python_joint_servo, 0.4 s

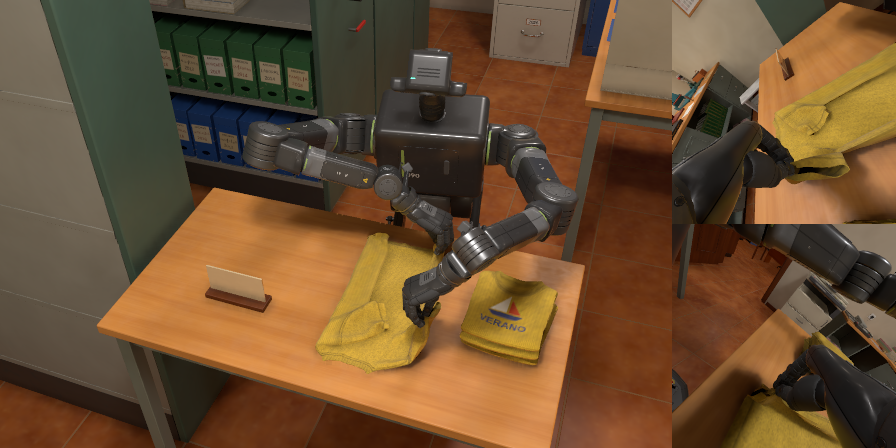R joints 130 29 -107 130 88 -30 23, 342 58 55, 2 14 -99, 11 98 14, 0, tips 16 47 123, 23 52 126, 7 48 125, -12 47 122, -28 49 109. L joints 113 17 -81 52 116 -81 -49, 642 51 119, 0 4 -100, -8 100 4, 0, tips 16 -41 125, 21 -54 126, 6 -49 125, -13 -47 122, -28 -49 109. Torso joints 131. Base. Camera 1717 157 1260, -75 -20 -64, -22 98 -5
right.servo_j([2.273, 0.507, -1.863, 2.276, 1.539, -0.521, 0.409])
right.gripper.move(0.000)
right.move_thumb(0.016, 0.047, 0.123)
right.move_index(0.023, 0.052, 0.126)
right.move_middle(0.007, 0.048, 0.125)
right.move_ring(-0.012, 0.047, 0.122)
right.move_little(-0.028, 0.049, 0.109)
left.servo_j([1.976, 0.303, -1.415, 0.910, 2.021, -1.414, -0.853])
left.gripper.move(0.000)
left.move_thumb(0.016, -0.041, 0.125)
left.move_index(0.021, -0.054, 0.126)
left.move_middle(0.006, -0.049, 0.125)
left.move_ring(-0.013, -0.047, 0.122)
left.move_little(-0.028, -0.049, 0.109)
torso.move(0.131)
base.move(0.000, 0.000, 0.000)

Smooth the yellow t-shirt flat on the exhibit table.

right.servo_j([2.280, 0.602, -1.889, 2.337, 1.518, -0.472, 0.381])
right.move_thumb(0.022, 0.086, 0.097)
right.move_index(0.018, 0.024, 0.111)
right.move_middle(0.005, 0.038, 0.118)
right.move_ring(-0.012, 0.048, 0.122)
right.move_little(-0.027, 0.050, 0.109)
left.servo_j([1.995, 0.203, -1.410, 0.872, 2.010, -1.413, -0.812])
left.move_thumb(0.022, -0.087, 0.096)
left.move_index(0.019, -0.026, 0.112)
left.move_middle(0.005, -0.037, 0.118)
